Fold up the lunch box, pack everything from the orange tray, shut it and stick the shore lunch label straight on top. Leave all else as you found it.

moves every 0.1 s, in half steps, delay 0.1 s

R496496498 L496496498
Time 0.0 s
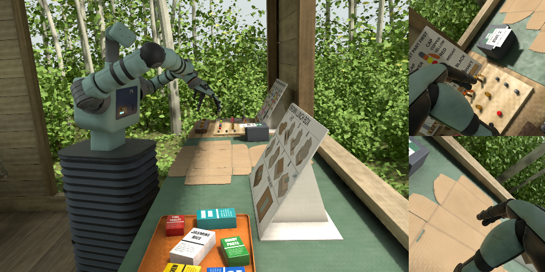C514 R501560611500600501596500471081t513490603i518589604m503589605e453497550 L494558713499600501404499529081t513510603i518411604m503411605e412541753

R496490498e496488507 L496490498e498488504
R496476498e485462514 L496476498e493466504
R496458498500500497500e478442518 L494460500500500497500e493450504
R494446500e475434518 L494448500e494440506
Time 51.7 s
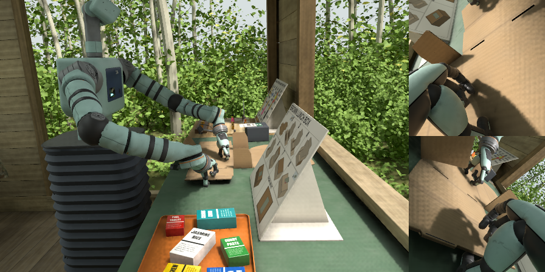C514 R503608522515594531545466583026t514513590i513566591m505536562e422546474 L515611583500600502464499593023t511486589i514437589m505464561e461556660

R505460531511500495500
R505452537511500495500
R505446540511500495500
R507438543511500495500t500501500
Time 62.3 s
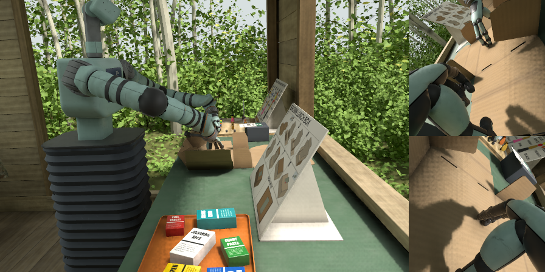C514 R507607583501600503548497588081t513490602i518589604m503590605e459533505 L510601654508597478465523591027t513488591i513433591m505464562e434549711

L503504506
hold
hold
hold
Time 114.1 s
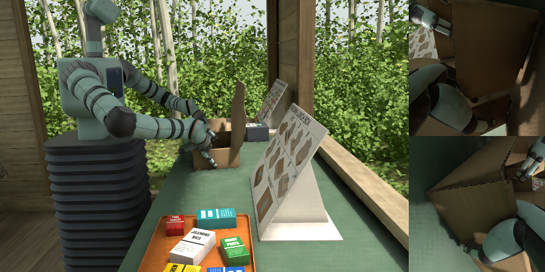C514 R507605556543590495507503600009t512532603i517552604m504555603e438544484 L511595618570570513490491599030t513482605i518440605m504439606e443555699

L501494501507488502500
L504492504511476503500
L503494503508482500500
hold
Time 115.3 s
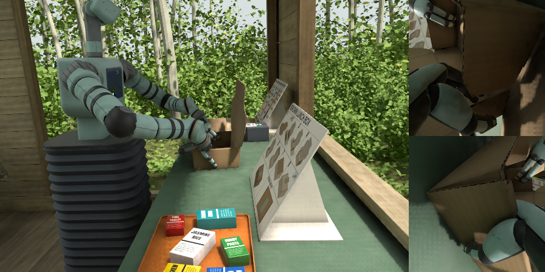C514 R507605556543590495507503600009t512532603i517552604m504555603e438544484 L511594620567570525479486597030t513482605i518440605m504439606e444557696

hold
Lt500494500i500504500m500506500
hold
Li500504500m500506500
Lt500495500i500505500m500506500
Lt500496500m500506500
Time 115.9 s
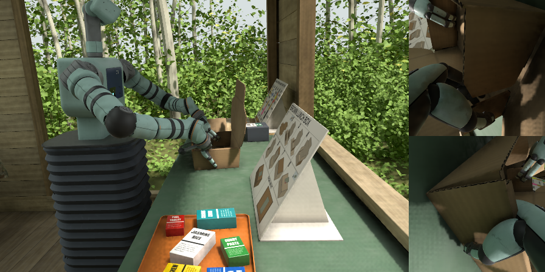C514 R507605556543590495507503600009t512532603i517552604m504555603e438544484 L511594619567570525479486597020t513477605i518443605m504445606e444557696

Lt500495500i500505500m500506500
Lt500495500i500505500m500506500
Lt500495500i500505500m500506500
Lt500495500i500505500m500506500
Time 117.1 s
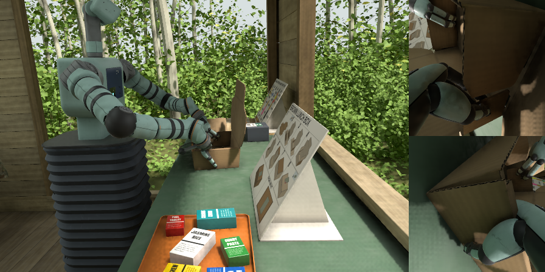C514 R507605556543590495507502600009t512532603i517552604m504555603e438544484 L511594619567570525479486597000t513467604i518458604m502456606e444557696

hold
Lm502514492
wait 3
R499528496502496490500 L500502500500498497500
R497526497502492490500 L499506501499498493500
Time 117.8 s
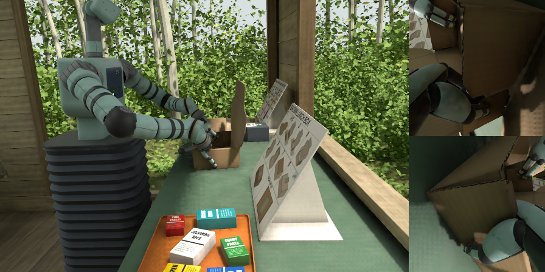C514 R507605556542590495506502600009t512532603i517552604m504555603e438544484 L511594619568570525479486597000t513466604i517457604m504456606e444557696

R500522497502490490500 L499508501496500490500
R500520497502490493500i500493497 L499508501497500489500
R499520496503492494500 L499510501497500489500
R499520496506492494500 L499510499497500489500
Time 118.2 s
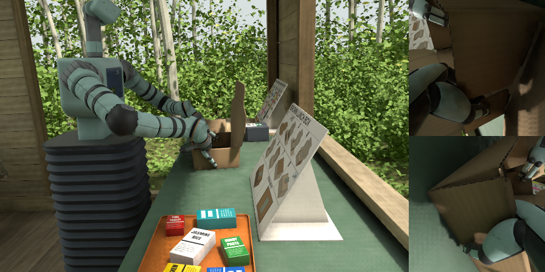C514 R507605556542591495502504600010t512531603i517552604m504555603e439543484 L511596620573565523478490597000t512466604i517457604m504456606e440560697

Ri500493498 L499512499499500487500
R497520494509492495500 L500512497500498486500
L500512497502498484500
L499512496503500483500
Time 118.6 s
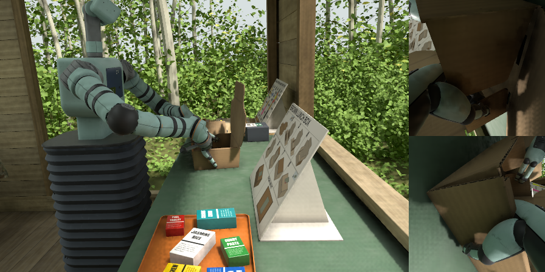C514 R507605556542591496500504600010t512530604i517551604m504555603e439542484 L510597620579558522477493597000t512466604i517457604m504456606e435564697

R499522493511492495500 L500510497503500486500
L502510496502500490500
hold
R497524494
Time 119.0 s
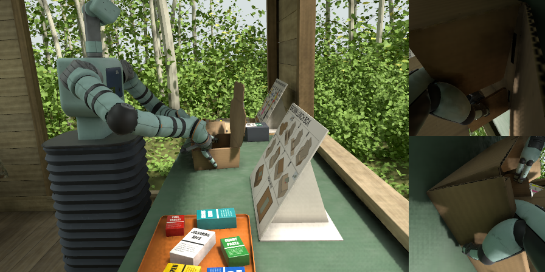C514 R507605556543590496500504600010t512530604i517551604m504555603e439542484 L510597620584550522477495597000t511466604i517458604m504456606e431567696

hold
hold
hold
Li499516491m501515491
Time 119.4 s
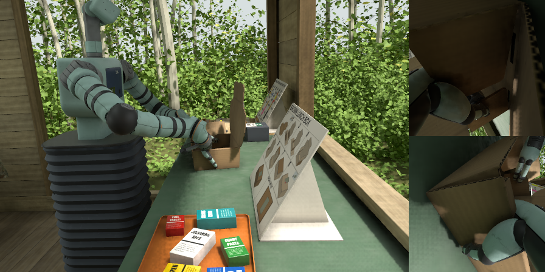C514 R507605556542591497500503600011t512530604i517550603m504555603e439542484 L510597620584550522477495597000t511466604i517458604m504456606e431568695

L506508500501498499500
L506508500502498493500
L506510500503500486500
L506510500502500484500
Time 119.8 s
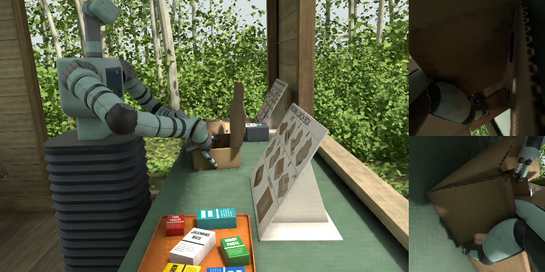C514 R507605556542591497500503600011t512529604i517550603m504555603e439542484 L510597620585547523477496597000t512467604i518458604m503456606e430568695

R499524499 L504512499503500486500i498517490m502513492
R499526499
R499528499
R499532499
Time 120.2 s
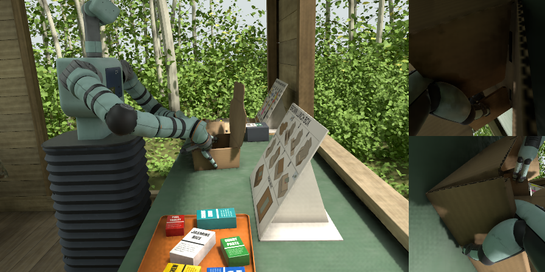C514 R507605556542591497500503600011t512529604i517550603m504555603e439542484 L510597619586545523477495597000t512467604i518458604m502456606e429569695

R499534499
hold
hold
L510512502
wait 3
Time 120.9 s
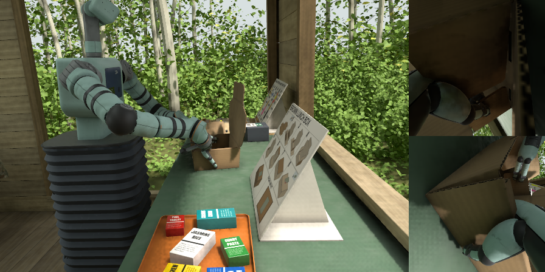C514 R507605556542591497500503600011t511529604i517550603m504555603e439542485 L509597619586545523477495597000t512467604i517458604m502456606e429569695

Lt504472485i499514493m502511494
Lt504475488i499512494m502510495
L513512502t503478490i499510495m503509495
L514512503t503479491i499509496m503508496
Lt503481492i500508497
L517514503t503482493i501508497
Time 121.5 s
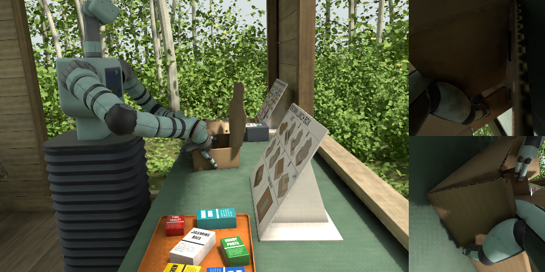C514 R507605556542591497500503600011t511529604i517550603m504555603e439542485 L509597619586545523477495597000t512467604i516457604m503456606e429569695

L520514503t502483493i501508497m501508496
L521516502i500507497
L523518503m501507496
L523520503t502483493i499506497
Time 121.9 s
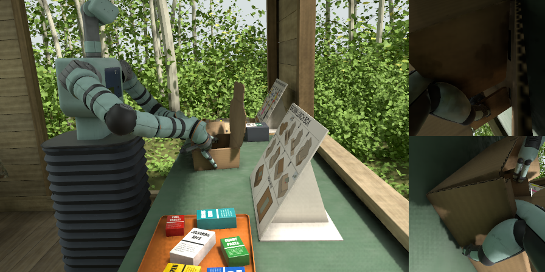C514 R507605556542591497500503600011t511528604i517549603m504555603e439542485 L510597619587544523477496597000t512468604i518458604m504456606e429569694

Lt502483494
Li499505498
hold
hold
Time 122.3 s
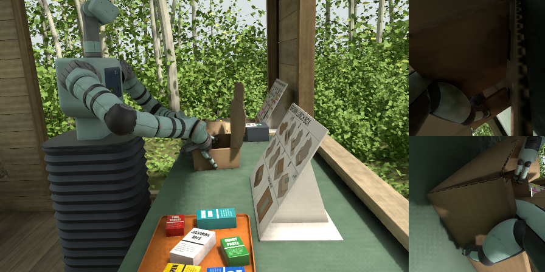C514 R507605555542591497500503600011t511528604i517549603m504555603e439542485 L511597619587545523477495597000t512468605i517458604m504457605e430569694

Lt503479492i500507497m500507497
Lt505469484i499514492m500511494
Lt506464479i498518490m501513493
hold
L513518505500498492500
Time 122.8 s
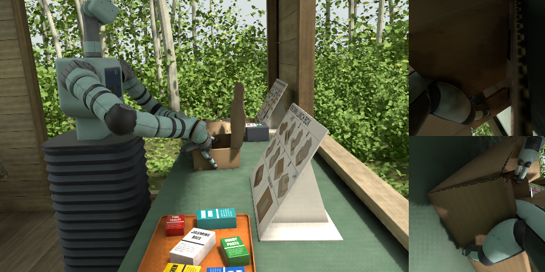C514 R507605555542591497500503600011t511528604i517549603m504555603e439542485 L511597619587544523477496597000t512468605i518459603m505457605e430569694

L513520505502498493500
L511520503502500496500
L510522505501500499500
L510522505501498499500
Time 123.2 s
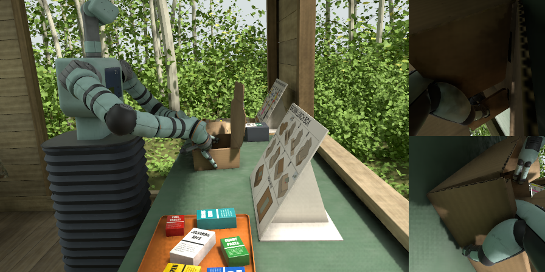C514 R507605555542591497500503600011t511528604i517549603m504555603e439542485 L511598619585547522477496597000t511468604i518459604m502457605e431569694

L510522505501498499500
L510522505501500499500
hold
hold
